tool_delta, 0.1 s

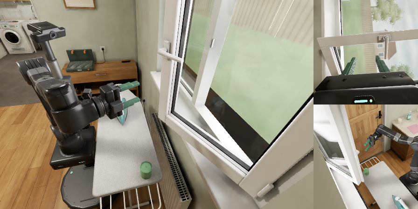R -66 297 450, 77 0 64, 0 -100 0, 60. Camera 1704, 2 62 79, 100 -4 0

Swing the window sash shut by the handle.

R500521500
